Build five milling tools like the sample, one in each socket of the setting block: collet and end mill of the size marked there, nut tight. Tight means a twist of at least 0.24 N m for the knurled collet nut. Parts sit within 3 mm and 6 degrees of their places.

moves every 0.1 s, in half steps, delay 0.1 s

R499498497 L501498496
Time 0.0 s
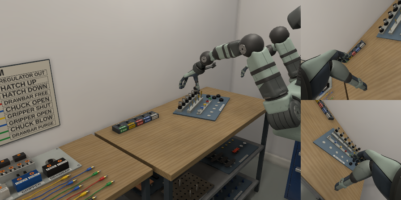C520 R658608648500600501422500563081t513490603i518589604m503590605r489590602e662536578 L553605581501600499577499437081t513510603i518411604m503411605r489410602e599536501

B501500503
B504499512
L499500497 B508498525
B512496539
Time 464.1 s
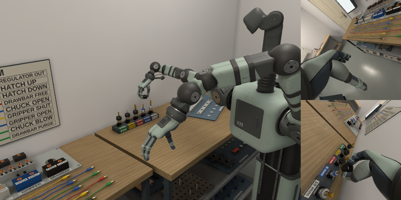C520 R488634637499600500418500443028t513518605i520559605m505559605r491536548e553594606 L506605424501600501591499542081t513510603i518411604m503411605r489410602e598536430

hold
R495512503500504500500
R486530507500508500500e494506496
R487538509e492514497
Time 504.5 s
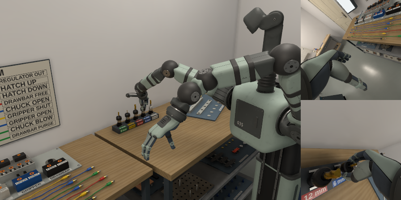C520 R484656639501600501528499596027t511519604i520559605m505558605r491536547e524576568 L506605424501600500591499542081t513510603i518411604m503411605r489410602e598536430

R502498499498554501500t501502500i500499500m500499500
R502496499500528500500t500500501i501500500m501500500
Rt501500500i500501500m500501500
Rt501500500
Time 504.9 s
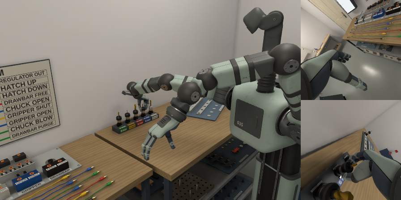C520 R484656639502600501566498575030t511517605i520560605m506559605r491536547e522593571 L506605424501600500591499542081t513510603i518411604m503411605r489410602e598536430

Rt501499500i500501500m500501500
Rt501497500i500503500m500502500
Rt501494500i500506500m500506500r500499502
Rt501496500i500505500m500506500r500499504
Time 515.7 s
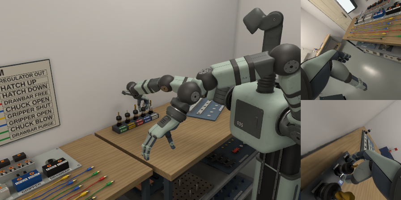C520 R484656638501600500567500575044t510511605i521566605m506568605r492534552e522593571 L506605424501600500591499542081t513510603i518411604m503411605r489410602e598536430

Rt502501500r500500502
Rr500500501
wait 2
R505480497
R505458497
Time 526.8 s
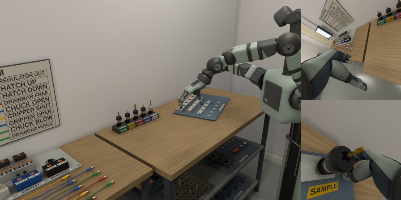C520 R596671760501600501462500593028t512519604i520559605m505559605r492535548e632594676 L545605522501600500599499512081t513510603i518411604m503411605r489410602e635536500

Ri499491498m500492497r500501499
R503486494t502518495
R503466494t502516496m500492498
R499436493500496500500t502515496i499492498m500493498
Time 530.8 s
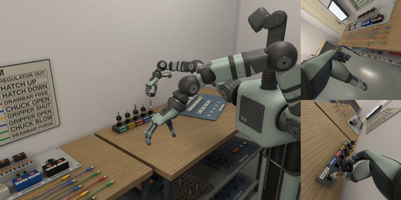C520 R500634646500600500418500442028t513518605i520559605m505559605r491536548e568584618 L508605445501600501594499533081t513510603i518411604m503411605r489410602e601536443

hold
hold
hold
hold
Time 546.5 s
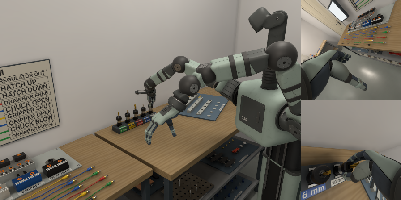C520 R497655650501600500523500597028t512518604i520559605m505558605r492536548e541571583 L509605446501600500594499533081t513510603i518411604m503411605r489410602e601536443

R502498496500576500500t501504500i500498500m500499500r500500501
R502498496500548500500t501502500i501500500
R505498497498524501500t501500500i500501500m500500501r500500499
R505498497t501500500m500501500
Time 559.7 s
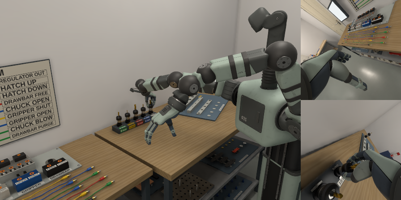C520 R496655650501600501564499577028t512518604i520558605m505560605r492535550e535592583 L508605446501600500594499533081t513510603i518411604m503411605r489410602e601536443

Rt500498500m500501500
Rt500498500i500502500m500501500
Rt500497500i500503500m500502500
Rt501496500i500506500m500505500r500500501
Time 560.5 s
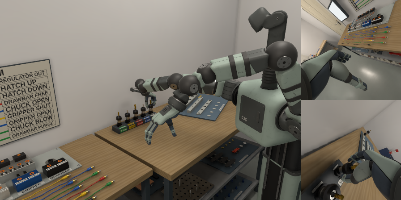C520 R496655650501600500566500575042t512512604i520566605m505566605r492534553e535595584 L509605446501600500594499533081t513510603i518411604m503411605r489410602e601536443

R504496495500432500500
R506494494500410500500e533384503
R507496496498398501500e545394515
R505498497499390503500
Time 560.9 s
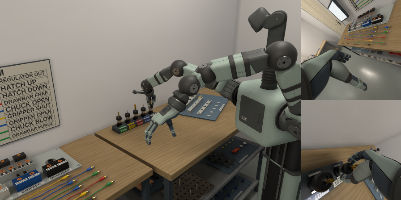C520 R496655650501600500520500598042t512512604i520566605m505567605r492533555e538576583 L508605446501600500594499533081t513510603i518411604m503411605r489410602e601536443

R503500498499382503500
R502500499499380503500
R502500499499380503500
R504498500499382503500
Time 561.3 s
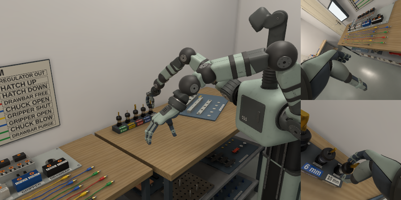C520 R496655650500600500432500573042t512512604i520566605m505567605r492533555e553561594 L509605446501600500594499533081t513510603i518411604m503411605r489410602e601536443

R504498500499380503500
R503498501499380503500
R503500501498384501500t500503500i500498500m500499500
R506500501500398500500t500505500i500495500m500496500
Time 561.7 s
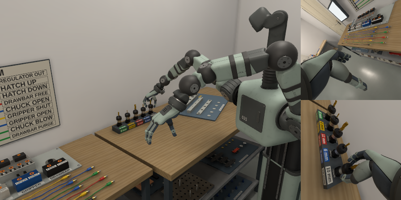C520 R496655649499600500400499508042t512512604i520566605m505567605r492533555e559567605 L509605446501600500594499533081t513510603i518411604m503411605r489410602e601536443

R506500501502412499500t500505500
R507498503503436501500t500504500i500496500m500496501e525598541
R509496504501458502500t500499500i500497500m500496501
R506496499498488501500t501500500i500501500m500501500
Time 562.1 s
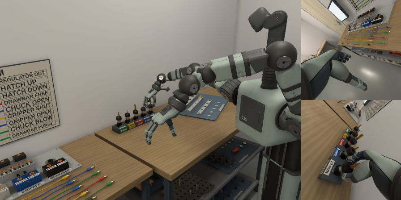C520 R497656650500600501412500453033t512516604i520561605m505562605r492533555e565588617 L508605446501600500594499533081t513510603i518411604m503411605r489410602e601536443

R505498497500520500500t501511498i500496499m500496498
R503498493500548500500t502525493i499488497m500490496r500500498
R504494495500566500500t504535486i498482495m500484494
R503492498500586500500r500500497
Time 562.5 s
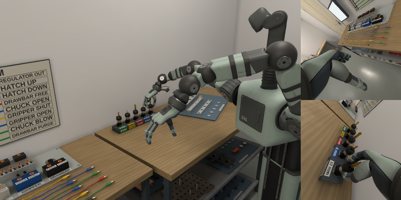C520 R497656650500600500405500470027t512520604i520559605m505559604r492533554e564584616 L509605446501600500594499533081t513510603i518411604m503411605r489410602e601536443

R502492499500606500500t505531488i498483495m500485495
R503492498502616499500t505527490i498485496m500487496r500500498
R503494498502618499500t504522493i498488497m500490497r500500498
R502494499501618497500t504516496i498492498m499493498r500500498
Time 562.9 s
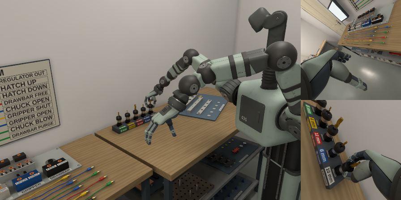C520 R497656650500600500410500544026t511521604i521559605m506559605r492533551e557565601 L508605446501600500594499533081t513510603i518411604m503411605r489410602e601536443

R502494499501618497500t504511498i498494499m499495499r500500498
R502496499502620499500t504507498i498496499m500497499r500501498
R502496499503618498500t503505499i498497499m500498499
R502496499502618499500t502504500m500499500r500501499
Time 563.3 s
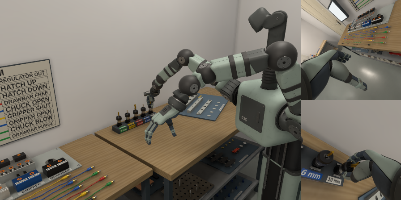C520 R497656650501600500483500599028t513519604i520560605m505560605r492534548e544565585 L509605446501600500594499533081t513510603i518411604m503411605r489410602e601536443

R501496497502616499500t501507499i499495499m500498499r500501500
R502498499500606500500t502513497i499494499m500495499
R502498499500590500500t502515496i499493499m500494498
R503498498500562500500t501507499i500497500m500498500
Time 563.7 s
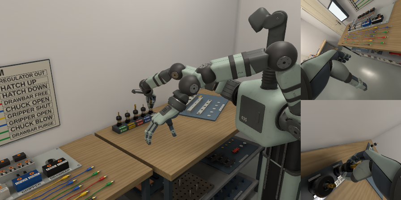C520 R496655650501600500548499588027t513519604i519559605m505559605r492535548e537580582 L508605446501600500594499533081t513510603i518411604m503411605r489410602e601536443

R505498497500534500500t500499500i500501500m500501500
R505498497498514501500t501498500
Rt501498500i500501500m500501500
Rt501499500i500501500m500501500
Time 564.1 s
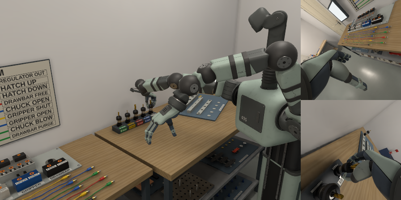C520 R496655650501600500566499575031t513517604i520560605m505560605r492535548e535594583 L509605446501600500594499533081t513510603i518411604m503411605r489410602e601536443

Rt500498500i500502500m500502500
Rt500495500i500505500m500505500r500499501
Rr500499503
Rt500497500r500499505
R504496500500494500500t500499500r500499505
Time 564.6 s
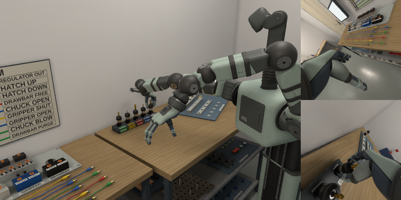C520 R496656650501600500566500575040t513513604i520565605m505565605r492534550e535594583 L509605446501600500594499533081t513510603i518411604m503411605r489410602e601536443

R504496500500470500500i500501500
R505496497500440500500r500500502
R504496495500416500500
R504496495501402502500e542392514
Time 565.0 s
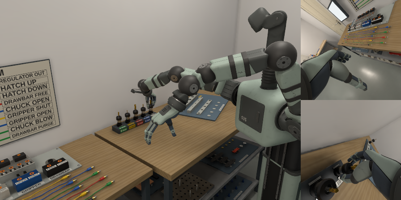C520 R496655650501600500542500591041t513512604i520566605m505566605r492534555e536584583 L508605446501600500594499533081t513510603i518411604m503411605r489410602e601536443

R504498500499390503500
R503498498498384501500
R503500498498382501500
R503500498499380503500
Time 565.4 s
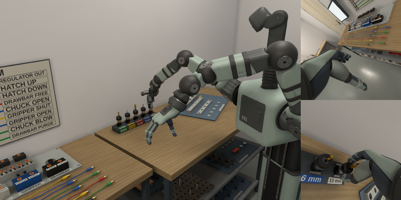C520 R496655650501600500465500594042t513512604i520566605m505566605r492534555e546564588 L509605446501600500594499533081t513510603i518411604m503411605r489410602e601536443

R504500500499380503500
R504498500499380503500
R504498502499380503500
R503498501499380503500t500501500i500499500m501499500
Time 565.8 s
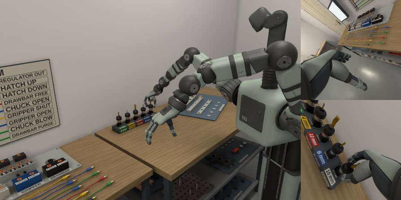C520 R496655649500600501406500535042t513512604i520566605m505566605r492534555e557563600 L509605446501600500594499533081t513510603i518411604m503411605r489410602e601536443

R503500501498392501500t500505500i500496500m501496500
R506502501500408500500i500495500m500495500
R508500502502430499500t500505500i500495500m500495500
R508496502503450501500t500501500i500499500m499500500
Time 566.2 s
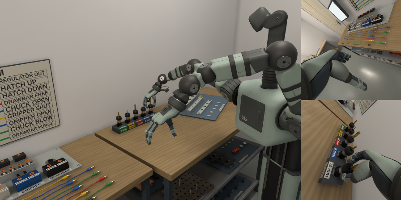C520 R496656650500600500407500463034t513515605i520562605m505562605r492534555e564582615 L509605446501600500594499533081t513510603i518411604m503411605r489410602e600536443

R507496500501480502500t500510498i500496499m500497499r500500499
R505496497498510501500t501523494i499491498m500491497r500500498
R504496495499540498500t503535486i498482495m500483494r500500497
R504496495499560498500
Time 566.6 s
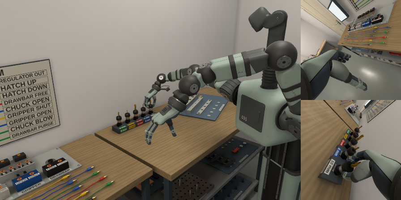C520 R497656650500600500410500457027t512520604i520560605m505560604r492534554e566590618 L509605446501600500594499533081t513510603i518411604m503411605r489410602e601536443

R502494496500580500500t504526491i498486496m499487496r500500498e468396445
R501494497500600500500t504518495i499491498m499491498r500500498
R503494498502614499500t505513497i499493499m500494499r500500498
R503494498503618498500t504511498i499494499m500495499r500500498
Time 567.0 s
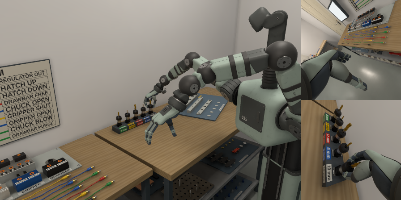C520 R497656650500600500401500517026t511520604i520559605m505559605r492534551e559570607 L509605446501600500594499533081t513510603i518411604m503411605r489410602e601536443

R503496498503618498500t503508498i499495499m500496498r500500498
R502496499502618499500t502506499i499496499m500497499r500501498
R502496499502618499500t502504499i499497499
R502496499502620499500t502504499m500498499r500501500
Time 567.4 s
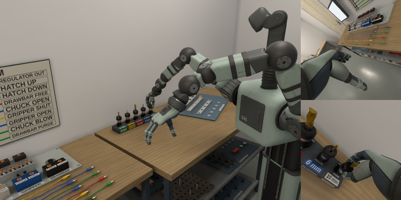C520 R497656650500600500447500585028t513519604i520560605m505559605r492534548e551561591 L508605446501600500594499533081t513510603i518411604m503411605r489410602e601536443

R502496499502620499500t502505499
R502496499502618499500t502509498i499495499m500497499
R502498499502610499500t502515497i499493499m500495499
R502498499500594500500t502518495i499492498m500494498r500501499
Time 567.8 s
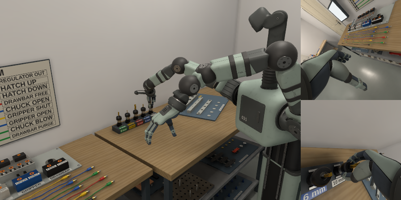C520 R497655650501600501527499596028t513518604i520559605m505558605r492535549e540573583 L508605446501600500594499533081t513510603i518411604m503411605r489410602e601536443

R503498498498572501500t502511498i499496499m500497499
R503498498498542501500t501501500i500499500m500499500r500499500
R505498497500518500500t501498500i500501500m500501500r500499501
R505498497500506500500i500501500
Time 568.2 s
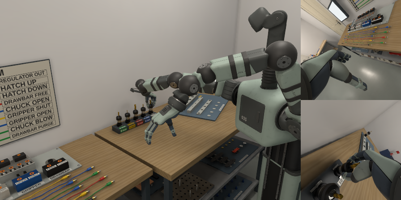C520 R496656650501600500565499576029t512518604i520559605m505559605r492535548e535593583 L509605446501600500594499533081t513510603i518411604m503411605r489410602e601536443

Rt501499500i500502500m500501500
Rt501499500m500502500
Rt501496500i500504500m500505500
Rt500496500i500505500m500506500r500499503
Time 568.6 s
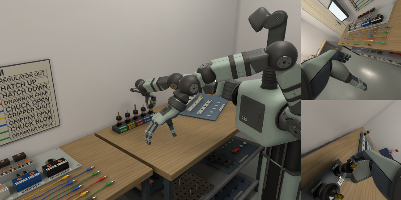C520 R496656650501600500566499575033t513516604i520561605m505561605r492535549e535594583 L509605446501600500594499533081t513510603i518411604m503411605r489410602e601536443

Rr500499504
Rr500499505
R503496498498478501500
R503496498498448501500m501500500r500500502
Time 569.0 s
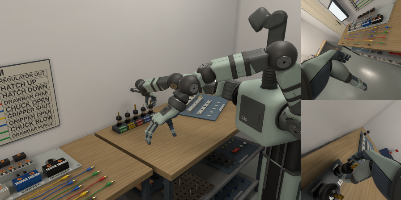C520 R496656650501600500565499576041t513512604i520566605m505566605r492534554e535594583 L509605446501600500594499533081t513510603i518411604m503411605r489410602e601536443

R504496495500422500500r500500501
R504496495500404500500e539390509
R503496498501394502500r500500501
R504498500499386503500
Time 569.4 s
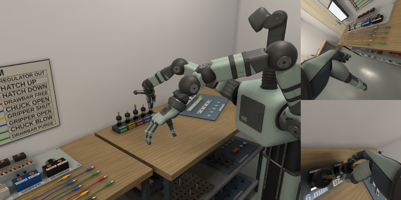C520 R496655650501600500512500599041t513512604i520566605m506566605r492533555e540574584 L509605446501600500594499533081t513510603i518411604m503411605r489410602e601536443

R503500498499382503500
R503500498499380503500
R504498500499382503500
R504498500498380501500
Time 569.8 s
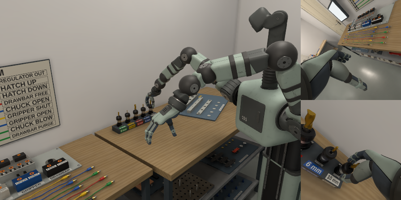C520 R496655649500600500434500575041t513512604i520566605m506566605r492534556e552561592 L509605446501600500594499533081t513510603i518411604m503411605r489410602e601536443

R503498501499380503500
R504500502499380503500
R504500502499388503500t500504500i500497500m500497500
R506502501500402500500t500505500i500495500m500495500
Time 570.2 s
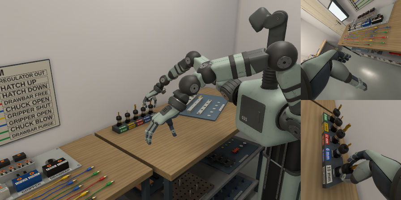C520 R496656649499600500400499499041t513512604i520566605m506566605r492534556e560569607 L509605446501600500594499533081t513510603i518411604m503411605r489410602e601536443

R506500501502422499500t500505500i500495500
R508498502503444501500t500499500i500495500m500496500e519586531
R507496500501472502500t500506499i500498499r500500499
R505496497498504501500t501520495i499491498m499491497r500500498
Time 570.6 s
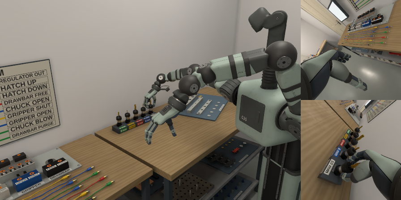C520 R497656650499600501414500450031t513516604i520560605m506560605r492534555e566591618 L508605446501600500594499533081t513510603i518411604m503411605r489410602e601536443

R505496497499536498500t503533489i498485496m499486495r500500497
R504496495500560500500t503529490
R502494496500580500500t503527491r500500498
R503494498500600500500t503524493i498488497m500489497r500500498
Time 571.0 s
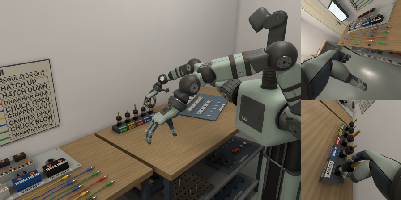C520 R497656650500600500403500478026t512520604i520558605m505559604r492534553e563581615 L509605446501600500594499533081t513510603i518411604m503411605r489410602e601536443

R502494499502614499500t504519495i499490498m500491498r500500498
R503494498502618499500t504515496i499493498m500493498r500500498
R503494498501616497500t503510498i499495499m500495499r500500498
R502496499501618497500t502507499i499496499m500497499r500500498
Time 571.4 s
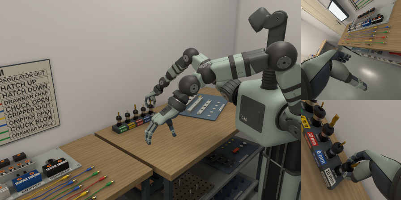C520 R497656650500600500416500555027t512520604i520559605m505559605r492534550e556563599 L508605446501600500594499533081t513510603i518411604m503411605r489410602e601536443

R502496499503618498500t502504499i499497499m500498499r500501498
R501496497503618498500t502503499
R502496499502618499500i499498500m500499500r500501500
R502496499500612500500t501506499i499496499m500497499r500501501
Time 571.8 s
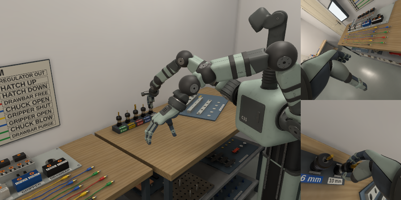C520 R496656650501600500495500600029t513518604i520559605m505559605r492535548e543568585 L508605446501600500594499533081t513510603i518411604m503411605r489410602e601536443

R503496501500606500500t502512498i499494499m500495498
R504498500502592499500t502517496i499491498m500492497
R503498498502576499500t502513497i499494498m500495498r500500499
R505498497500548500500t501504500i500499500m500499500
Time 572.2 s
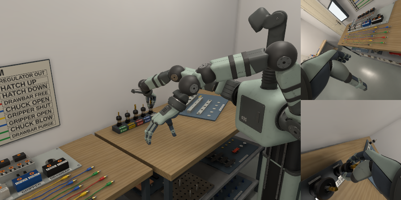C520 R496656650501600500553499585027t512519604i520558605m505558605r492535549e536583582 L508605446501600500594499533081t513510603i518411604m503411605r489410602e601536443

R505498497500524500500t500499500i500501500m500501500r500499500
Rt500498500i500501500m500501500r500500501
Ri500501500m500501500
Rt501499500i500501500m500502500
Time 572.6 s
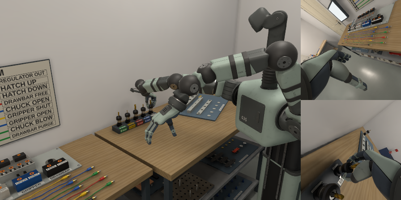C520 R496656650501600500567499575031t512517604i520560605m505560605r492535549e535595583 L509605446501600500594499533081t513510603i518411604m503411605r489410602e601536443

Rt501497500i500503500m500503500
Rt500496500i499506500m500505500r500499502
Ri500505500r500499504
Rt500498500i500503500r500499504
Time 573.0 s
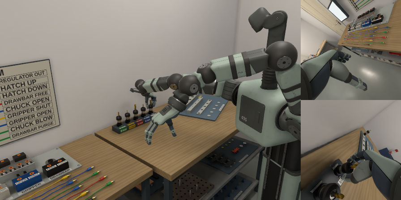C520 R496656650501600500566499575038t512514604i520564605m505564605r492534550e535595583 L509605446501600500594499533081t513510603i518411604m503411605r489410602e601536443

R504498500498482501500r500500504
R503500501498454501500
R503498498500426500500
R504496495501408502500
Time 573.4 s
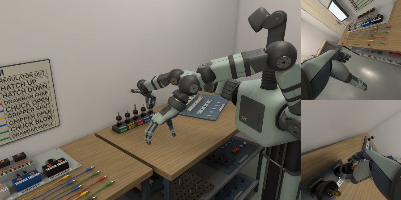C520 R496656650501600499549500587041t512513604i520566605m505566605r492534555e535588583 L508605446501600500594499533081t513510603i518411604m503411605r489410602e601536443

R503496493499396503500e548396520
R502498496499388503500
R503498498499384503500
R503500498499380503500
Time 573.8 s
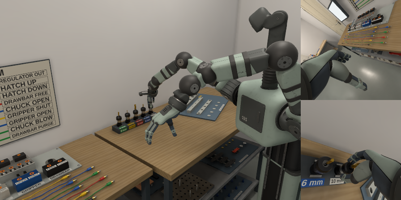C520 R496656649501600500476500597041t512512604i520566605m505566605r492534555e545566587 L509605446501600500594499533081t513510603i518411604m503411605r489410602e601536443

R504498500499380503500
R504498500499380503500
R506498501501378502500
R504500502501380502500
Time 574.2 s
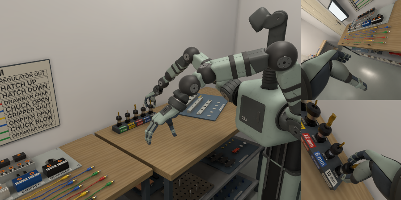C520 R496656649500600500410500544041t512512604i520566605m505566605r492534555e557562599 L509605446501600500594499533081t513510603i518411604m503411605r489410602e601536443

R503500501498384501500t500503500i500497500m500498500
R504500500498398501500t500505500i500495500m500495500
R508500502500416500500t500505500i500495500
R508498502503440501500t500499500i500495500m500495500e521588534
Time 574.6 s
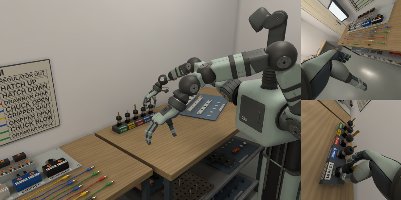C520 R496657649500600500405500469035t513515604i520562605m505563605r492534555e563579614 L509605446501600500594499533081t513510603i518411604m503411605r489410602e601536443

R509496504501468502500t500505500i500499500m500499500
R505496497500500500500t501516497i499494499m500494498r500500498
R505498497499530498500t502526492i499489497m500489496
R501496494500558500500t503527490i498486496m500487495r500500498
